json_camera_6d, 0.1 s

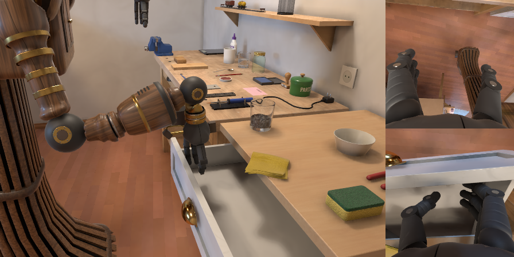R 19 108 920, 7 90 43, -25 -40 88, 39, tips 0 -28 144, 23 33 147, 0 28 146, -23 28 146. L -225 -483 1386, -2 91 41, 25 40 -88, 126, tips 0 76 145, 23 -74 147, 0 -74 147, -23 -74 147. Camera 1315, 1 -91 -41
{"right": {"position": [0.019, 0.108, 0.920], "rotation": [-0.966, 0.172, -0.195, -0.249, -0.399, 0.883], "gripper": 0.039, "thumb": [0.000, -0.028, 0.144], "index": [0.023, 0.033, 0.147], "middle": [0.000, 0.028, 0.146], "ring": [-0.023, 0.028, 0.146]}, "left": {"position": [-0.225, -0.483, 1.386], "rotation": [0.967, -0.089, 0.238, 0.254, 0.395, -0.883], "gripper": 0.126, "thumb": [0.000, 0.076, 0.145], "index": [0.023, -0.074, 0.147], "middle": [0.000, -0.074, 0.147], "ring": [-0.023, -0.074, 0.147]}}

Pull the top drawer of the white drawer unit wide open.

{"right": {"position": [-0.028, 0.114, 0.908], "rotation": [-0.964, 0.171, -0.206, -0.258, -0.396, 0.881], "gripper": 0.023, "thumb": [0.000, -0.018, 0.142], "index": [0.023, 0.024, 0.146], "middle": [0.000, 0.023, 0.146], "ring": [-0.023, 0.023, 0.145]}, "left": {"position": [-0.226, -0.484, 1.385], "rotation": [0.967, -0.091, 0.237, 0.254, 0.396, -0.883], "gripper": 0.126, "thumb": [0.000, 0.076, 0.145], "index": [0.023, -0.074, 0.147], "middle": [0.000, -0.074, 0.147], "ring": [-0.023, -0.074, 0.147]}}
